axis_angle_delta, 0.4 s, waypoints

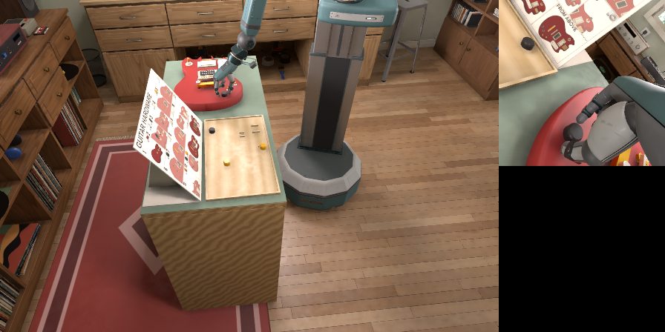R 408 -450 923, -1 -4 -100, 62 -78 3, 19, tips 16 23 124, 15 70 126, 6 44 71. Base. Camera 1562 -25 1728, -67 -19 -72, -25 97 -2

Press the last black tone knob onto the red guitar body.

position: 0.1 0.0 0.5; rotation: -0.60 0.46 0.65 0.4; gripper: 1.9; thumb: 0.0 0.0 0.0; index: 0.0 0.0 0.0; middle: 0.0 0.0 0.3
base: 0.0 0.0 0.0
